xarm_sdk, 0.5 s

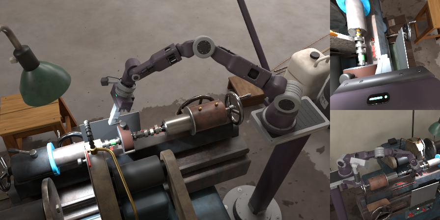R 688 -244 933, 43 10 -90, 4 -100 -9, 0. Camera 754 558 1928, -22 -61 -77, -94 33 0
arm.set_servo_cartesian([687.6, -243.6, 932.6, -174.2, -25.7, -0.2])
arm.set_gripper_position(0)

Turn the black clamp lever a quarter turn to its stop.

arm.set_servo_cartesian([685.4, -252.5, 940.1, -174.1, -25.8, -0.2])
